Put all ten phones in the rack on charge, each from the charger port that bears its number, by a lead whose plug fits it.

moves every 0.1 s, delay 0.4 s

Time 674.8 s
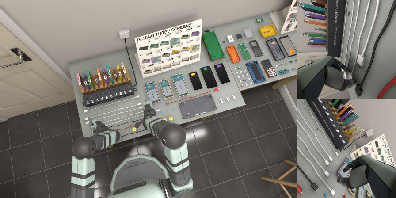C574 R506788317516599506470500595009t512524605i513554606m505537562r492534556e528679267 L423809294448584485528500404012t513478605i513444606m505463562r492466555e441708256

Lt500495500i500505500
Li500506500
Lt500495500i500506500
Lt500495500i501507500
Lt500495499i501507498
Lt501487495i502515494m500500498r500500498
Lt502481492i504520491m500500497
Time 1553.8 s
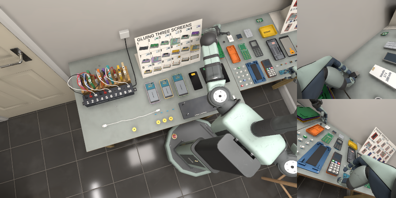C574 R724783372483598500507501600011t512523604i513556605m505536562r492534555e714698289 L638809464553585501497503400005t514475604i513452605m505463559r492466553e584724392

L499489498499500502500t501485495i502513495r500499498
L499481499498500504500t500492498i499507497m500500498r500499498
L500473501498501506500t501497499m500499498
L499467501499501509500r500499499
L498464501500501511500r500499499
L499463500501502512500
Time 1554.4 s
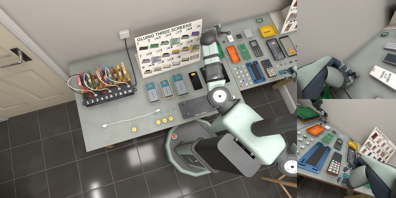C574 R724783372483598500507501600011t512523604i513556605m505536562r492534555e714698289 L638808464552586500497502400000t513470603i517453605m505463555r492466549e583722392

L499464501501503512500
L498466501501502512500t500494499
L498466501501502512500
L498465499501503512500
L498465498501505511500
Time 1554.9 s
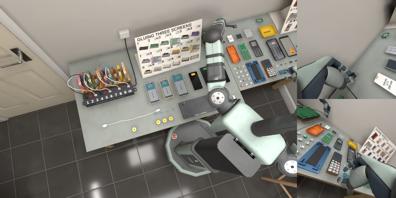C574 R724783372483598501507501600011t512523604i513556605m505536562r492534555e714698289 L637790465536593498494501400001t513472603i514454605m505462553r492464547e587706389

L498465497502506509500
L497465497502507508500
L497466496502507509500
L498466496502506509500
L499466496502506509500t501494498
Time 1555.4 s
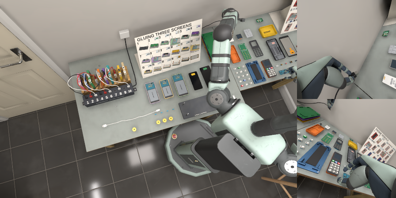C574 R724783372483598500507501600011t512523604i513556605m505536562r492534555e714698289 L635775466518598498489500401001t513472604i514454605m505462553r492464547e592697385

L499465496502507509500t501493497i501505498
L500506499500499498500t500502501i499495502m500501510r500502509
Lt499500502i499498503
hold
Lt500497501i500503500r500500502
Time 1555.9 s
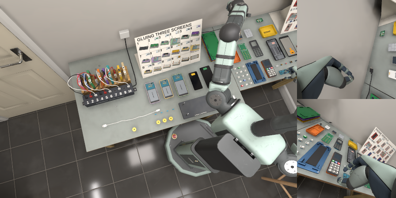C574 R724783372483598500507501600011t512523604i513556605m505536562r492534555e714698289 L633756465501600501476501403000t513468603i515459603m505462553r492464547e596686378

Lt500495500
L501498497500499500500t500498499
L501501498500498498500t500500499i500500499
L501506499500497496500t500500499i500499500
L502510500500495494500t500503500i499495500
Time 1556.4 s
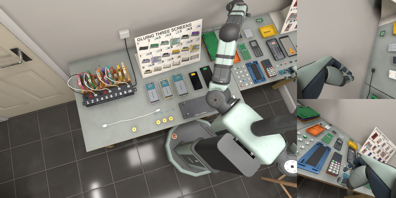C574 R724783372483598500507501600011t512523604i513556605m505536562r492534555e714698289 L634760466504600500478501403000t512468605i514456606m505463562r492466556e595688380

L504512500500493493500t500502500i499496500
L505515500500492491500t500505500i499494500
L506517500501491490500t501502500i500498500
L506520501501491490500t500504500i499496500
L507522501501491490500t500502500i500498500
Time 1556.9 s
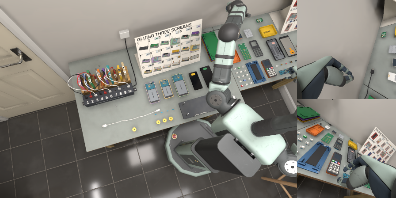C574 R724783372483598500507501600011t512523604i513556605m505536562r492534555e714698289 L634762466509600501482502402000t512468604i514455605m505463563r492466556e594689381

L507523501500491490500t500505500i499495500
L507523501500491489500t500502500i500498500
L506524501501491489500t500504500i499495500
L507525500501491490500t500502500i500498500
L507526500500491491500t500505500i500495500
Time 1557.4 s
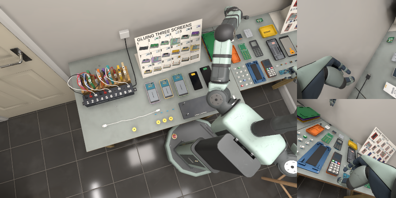C574 R724783372483598500507501600011t512523604i513556605m505536562r492534555e714698289 L639773467527596504500505400004t512473604i513449605m505463563r492466556e592697385

L508527501500492491500t500507500i500493500
L509529502501493491500t500510500i500490500
L508530502501493492500t500511500i500489500
L506529502500494493500t500511500i500489500
L505527502500495494500t500509500i500491500
